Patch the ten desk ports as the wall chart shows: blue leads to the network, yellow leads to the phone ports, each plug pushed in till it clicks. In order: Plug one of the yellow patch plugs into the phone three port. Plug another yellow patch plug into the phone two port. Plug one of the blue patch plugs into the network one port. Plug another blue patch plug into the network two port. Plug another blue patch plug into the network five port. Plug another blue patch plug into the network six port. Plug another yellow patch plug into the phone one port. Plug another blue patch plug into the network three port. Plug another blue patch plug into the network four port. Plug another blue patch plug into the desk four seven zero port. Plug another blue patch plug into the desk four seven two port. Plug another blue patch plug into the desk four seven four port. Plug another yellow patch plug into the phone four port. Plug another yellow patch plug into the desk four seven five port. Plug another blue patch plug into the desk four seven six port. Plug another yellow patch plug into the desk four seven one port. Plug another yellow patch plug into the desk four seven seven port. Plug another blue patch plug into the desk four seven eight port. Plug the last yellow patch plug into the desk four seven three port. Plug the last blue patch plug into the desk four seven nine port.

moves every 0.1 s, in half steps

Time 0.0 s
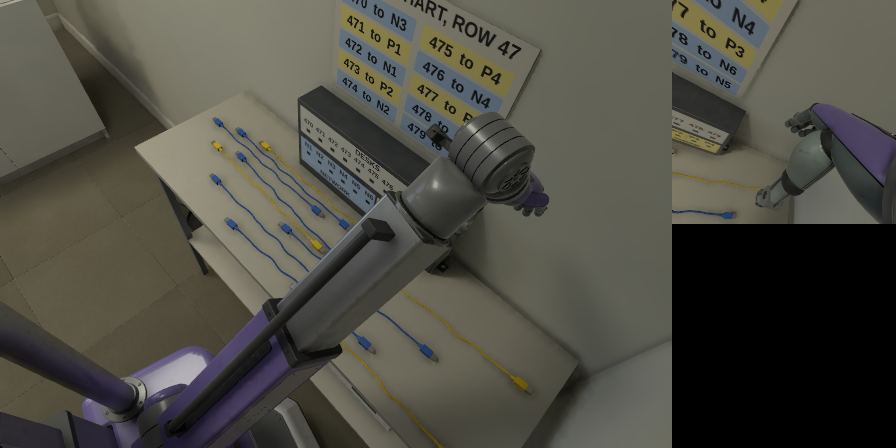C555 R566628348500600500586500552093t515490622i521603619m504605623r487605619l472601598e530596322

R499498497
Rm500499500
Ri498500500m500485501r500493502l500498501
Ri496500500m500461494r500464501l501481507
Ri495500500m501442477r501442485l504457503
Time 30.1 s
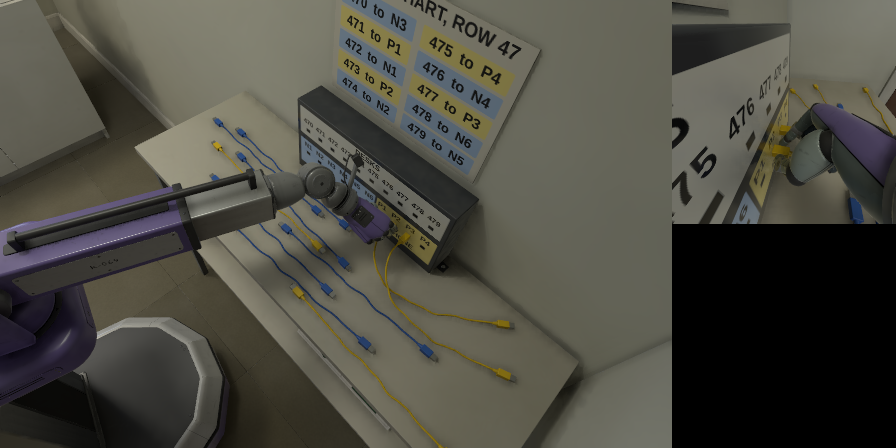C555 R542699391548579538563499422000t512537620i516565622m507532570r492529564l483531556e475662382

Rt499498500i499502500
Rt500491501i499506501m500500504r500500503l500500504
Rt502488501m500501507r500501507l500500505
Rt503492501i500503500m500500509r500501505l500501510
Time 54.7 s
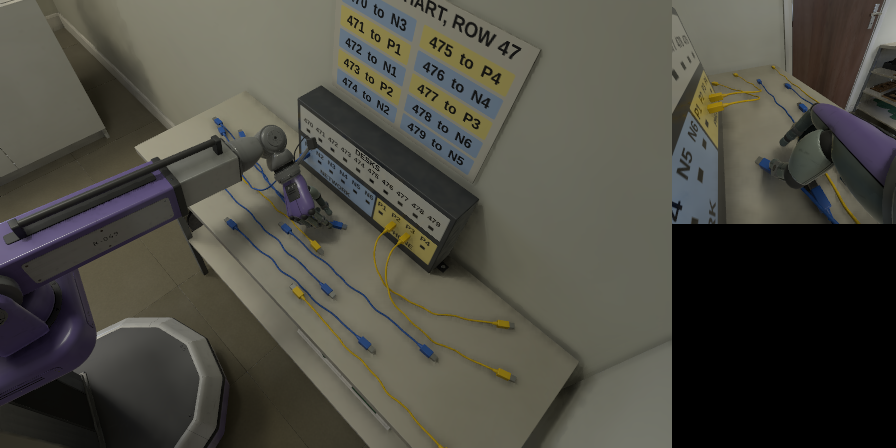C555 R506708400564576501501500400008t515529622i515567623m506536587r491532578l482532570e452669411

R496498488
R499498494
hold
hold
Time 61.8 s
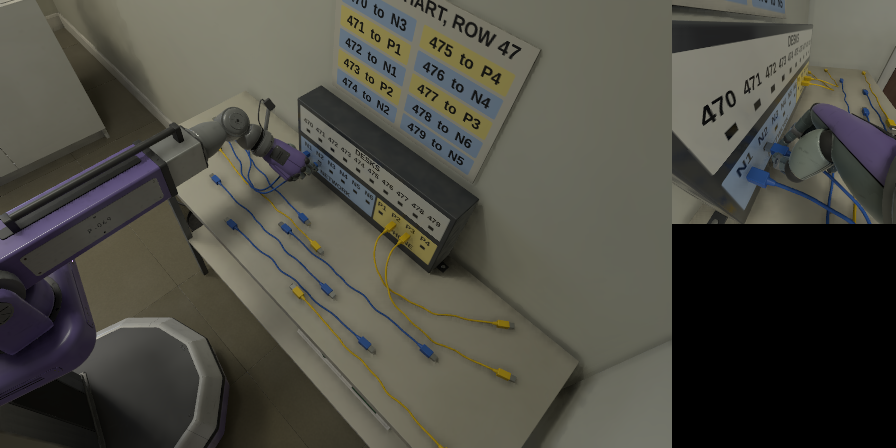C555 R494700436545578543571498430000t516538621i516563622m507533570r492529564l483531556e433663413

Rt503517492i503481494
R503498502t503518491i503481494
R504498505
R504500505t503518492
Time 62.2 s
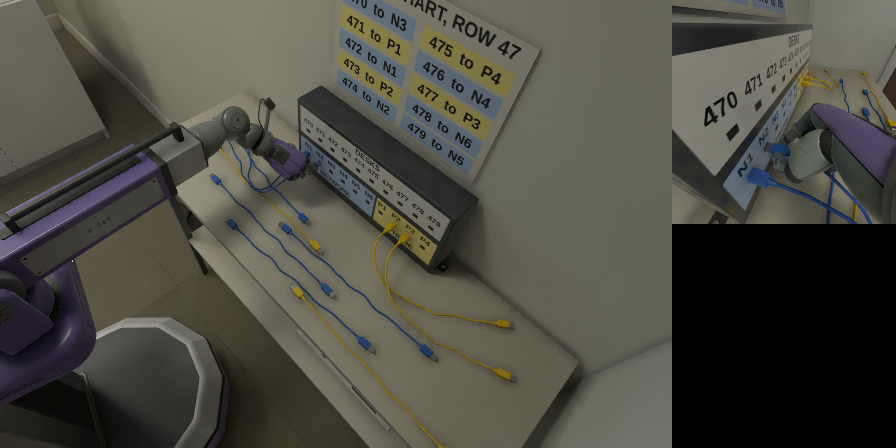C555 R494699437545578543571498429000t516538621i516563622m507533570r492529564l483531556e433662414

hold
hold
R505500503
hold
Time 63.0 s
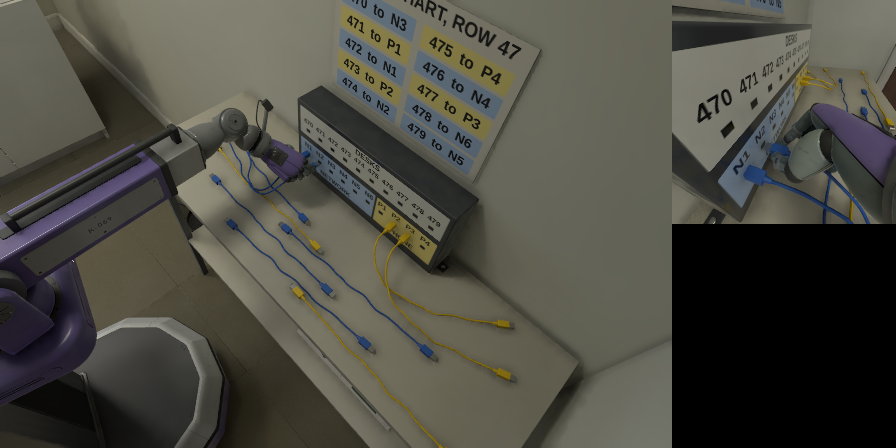C555 R493699435545578543571498430000t516538621i516563622m507533570r492529564l483531556e432663412

R491490489t501507498i501493499
hold
R499498497
hold
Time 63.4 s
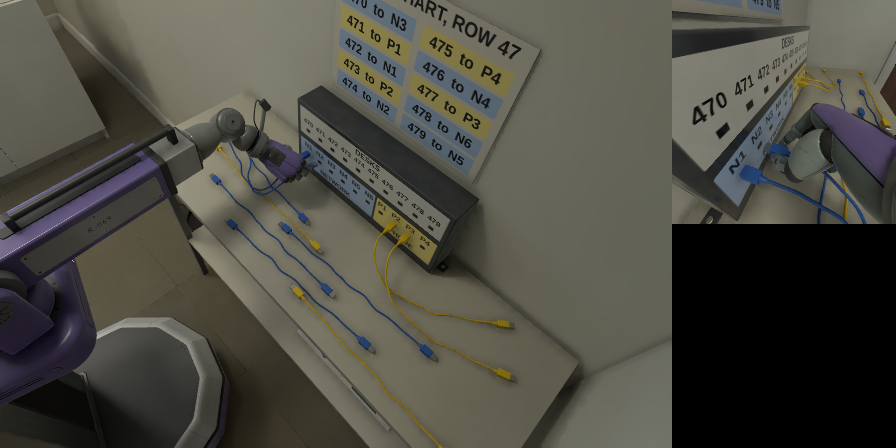C555 R492699434545578543571498430000t516537622i516563622m507533570r492529564l483531556e430662411

hold
R506502502498498499500
R513504506497496501500
R513504506
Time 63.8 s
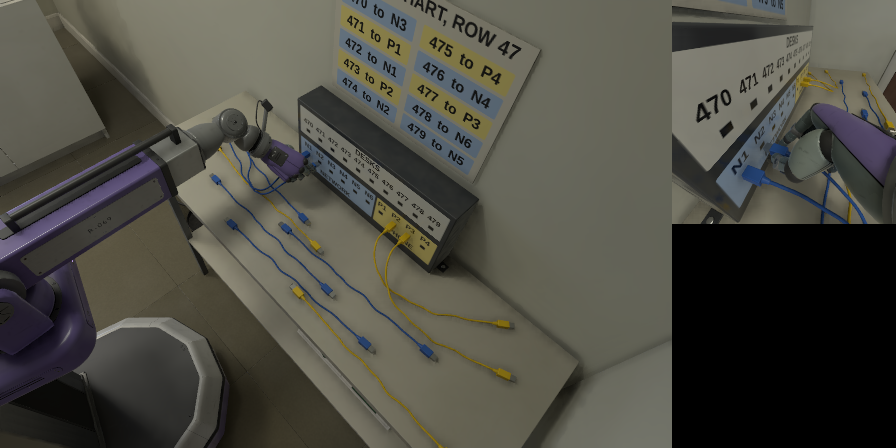C555 R493699435545579543572497431000t516537622i516563622m507533570r492529564l483531556e432662412

R509500504
R507498504
R507498504
R505498503
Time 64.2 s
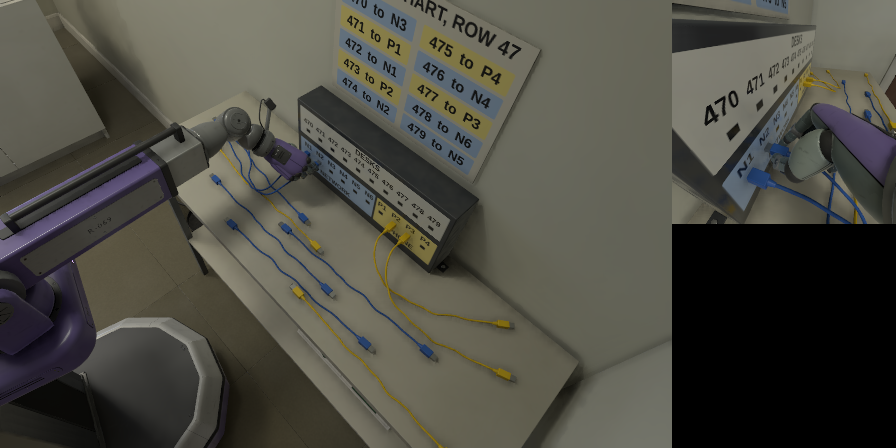C555 R495700437544579543572497431000t516537622i516563622m507533570r492529564l483531556e433662413

hold
Rt502511496i501491498
Rt502513495i502489497
R502500501t503517493i503484496m500500501r499500499l500500501
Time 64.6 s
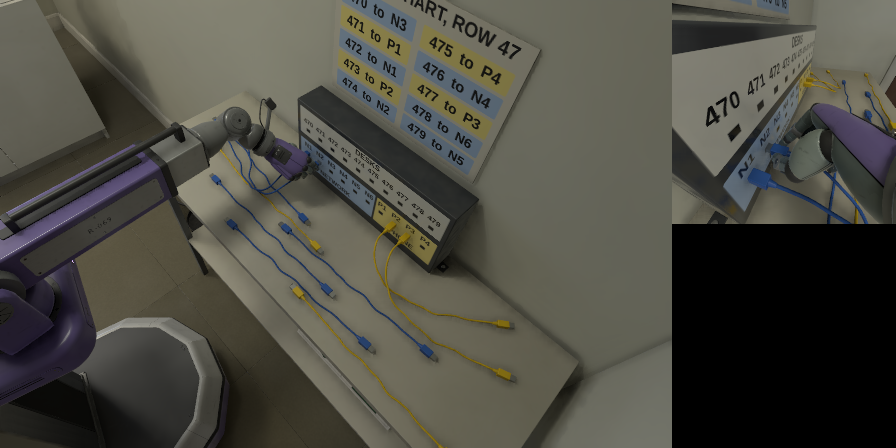C555 R495700437544579543572497431000t515537621i516563622m507533570r492529564l483531556e434662413

R500500507t504526487i504474491l500500502
R503502514t505530483i506468487
R507502519t505529484i504467486l501500501
R510502521t504527485m500500499
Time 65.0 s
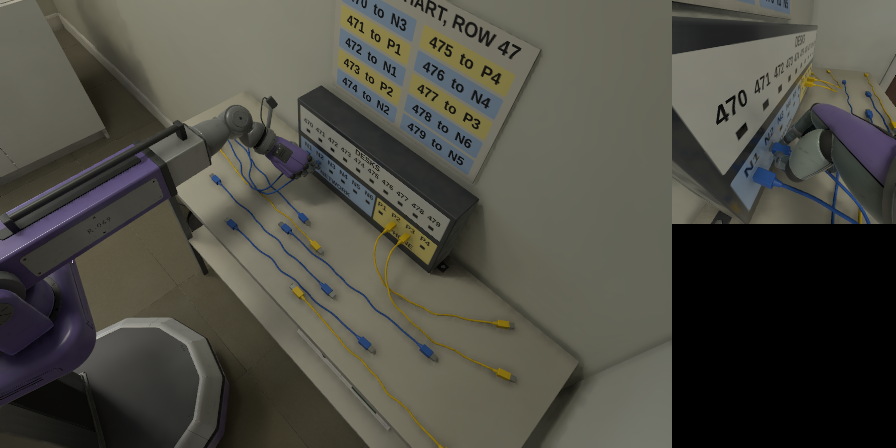C555 R495700438545579542572497430000t515541620i515564622m507533571r492529564l483531557e434663415

R513502521t506526485i506467487
R516504523
hold
R509502516t506526485
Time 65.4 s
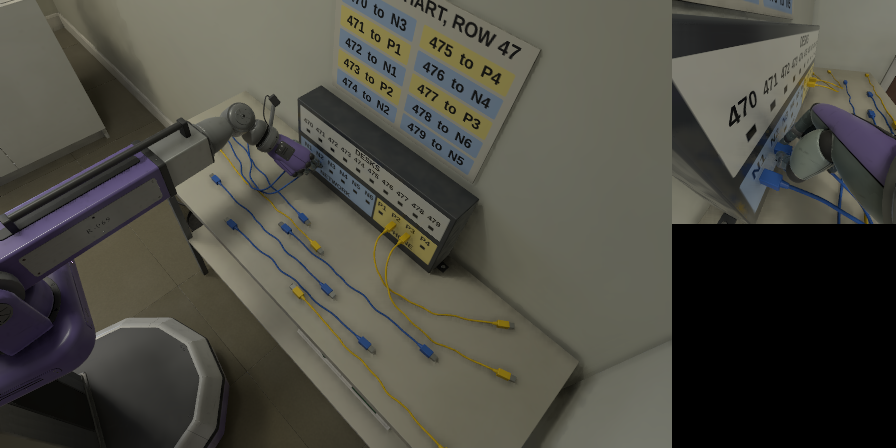C555 R496700440545579542571497430000t513542619i515566623m507533570r492529564l483531556e436663417

hold
hold
R502502504t507523487i506466487
R496500495t505517492i504475493r500500499
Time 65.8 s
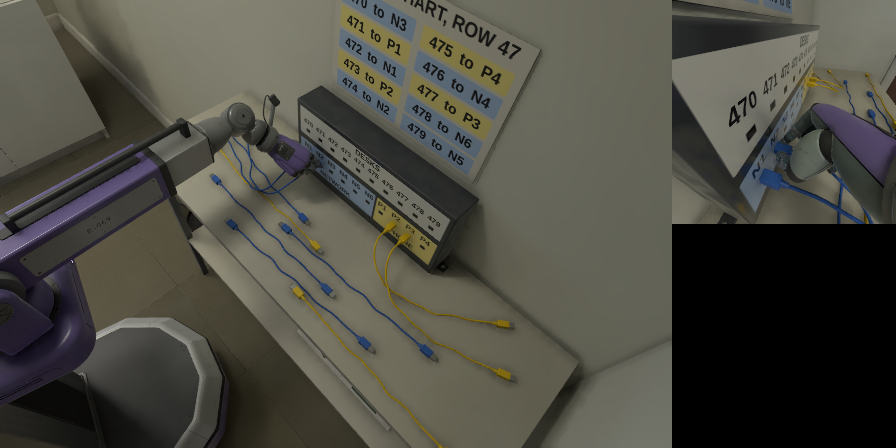C555 R496700440545579542572497430000t512542619i515566623m507533570r492529564l483531556e436663417

R498500496t501506498i501492499l501500500
Rt499500500i500501500r499500500l500500499
Rr499500500l499500500
Rt499500499i500501500r499500500l500500501
R499500497t499499499r501500500
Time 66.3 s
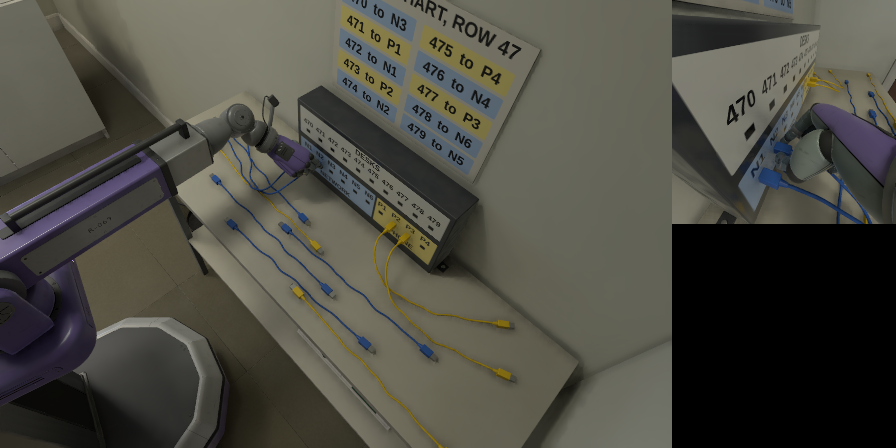C555 R496700440544579543572497431000t512540620i515568623m507533570r491529564l482531556e435663416

Rt499497499i500502500r501500500l501500500
Rt500491501i500505500m500500504r500500503l500500502
Rt502488502i500505500m500501505r499501507l500500508
Rt503490502i500502500m499502511r500501505l500499508
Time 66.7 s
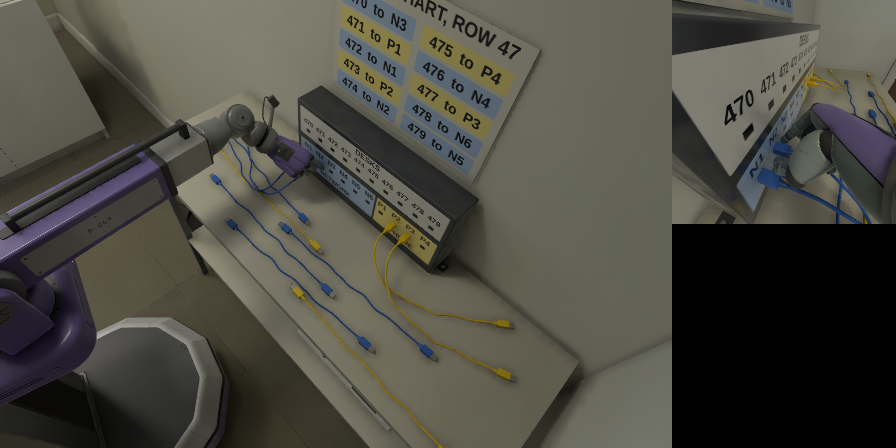C555 R496700439544579543572497431006t513532620i515573623m507533574r492529569l482531561e435663416

Rt503491502i500499500m499501506l500501507
Rt502492502i500497500m500501504r500501503l500501503
Rt502492502i500497500m500501506l500501502
R502498497t501492502i500497500r499501503l500501502
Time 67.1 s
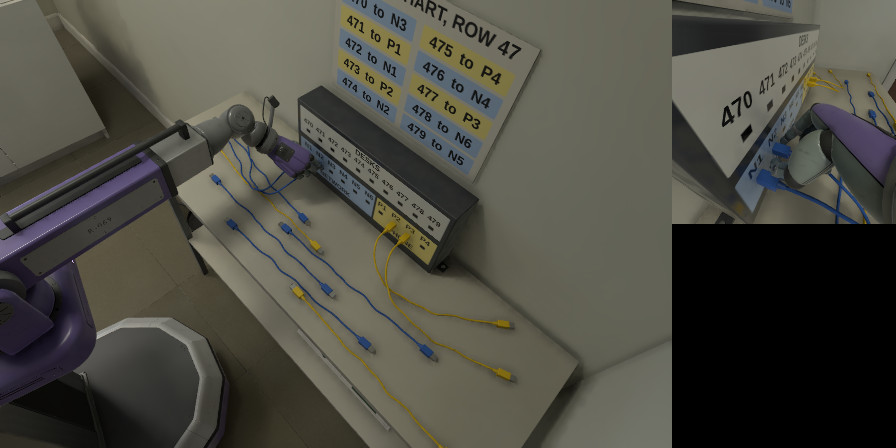C555 R496700439544579543572497431008t516529621i515570623m507535582r492530573l482531565e435663416

R506498495t501492502m500501505r500501503l500501502
R504498493m500502503r500501503l500501502
Rt500495501l500501502
Rr500500502l501500504
Rt499497500
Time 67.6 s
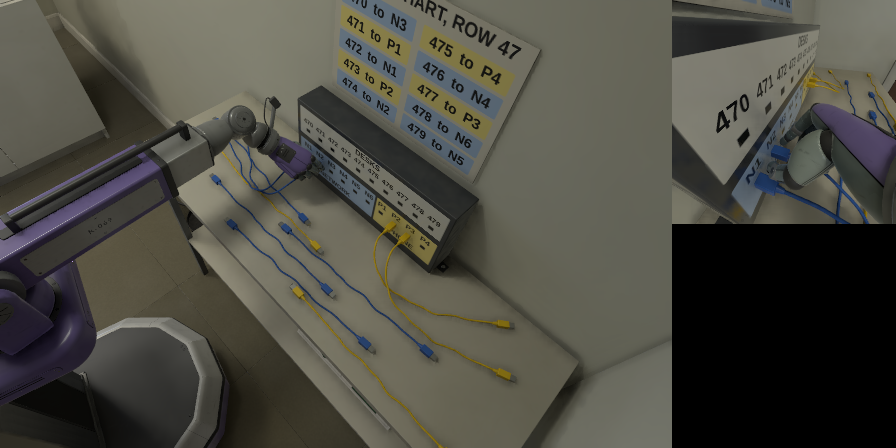C555 R497700438544579543572497431014t517524623i515569623m507536587r492531576l482532568e436662415

R497496498t499502500i500498500
R486476488500504500500t498503500
R474458475500510500500i500499500
R466456458501522498500t499502499
